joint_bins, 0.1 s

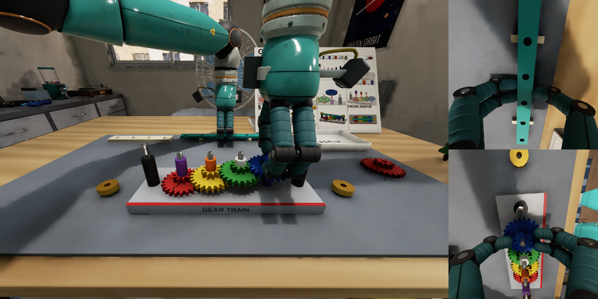R joints 117 53 -91 124 93 -74 -85, 378 -67 59, 0 0 -100, -100 0 0, 31, tips 0 -24 129, 12 24 131, -12 24 130. L joints 103 23 -70 55 -99 88 52, 597 -2 10, -1 0 -100, 100 -1 -1, 19, tips 0 21 130, 12 -16 131, -12 -15 131. Torso joints 411. Base. Head 0 26. Camera 191 0 172, 90 0 -44, 0 -100 0

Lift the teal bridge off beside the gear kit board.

127 128 128 128 127 128 128 50 128 129 128 128 127 128 128 127 128 128 128 128 128 128 128 128 50 128 129 129 128 126 128 128 127 128 128 128 128 128 128 128
